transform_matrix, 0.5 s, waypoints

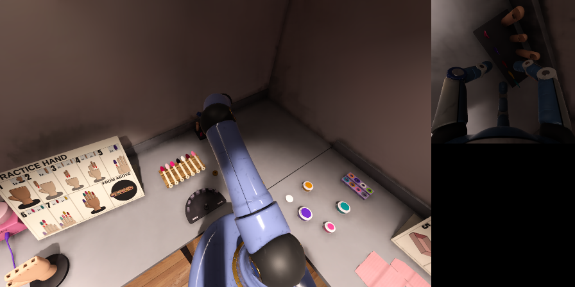R 739 10 76, 35 11 -93, 70 -69 18, 44, tips 0 -30 147, 26 15 147, -26 15 146. Base. Head -11 51. Camera 15 137 834, 62 -12 -78, -19 -98 0
matrix: 0.621 0.700 0.352 0.739 0.715 -0.690 0.110 0.010 0.320 0.184 -0.929 0.076; gripper: 0.044; thumb: 0.000 -0.030 0.147; index: 0.026 0.015 0.147; middle: -0.026 0.015 0.146
base: 0.000 0.000 0.000
head: -0.188 0.888

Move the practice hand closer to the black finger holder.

matrix: 0.647 0.715 0.267 0.737 0.724 -0.685 0.081 0.006 0.241 0.141 -0.960 0.066; middle: -0.026 0.015 0.147
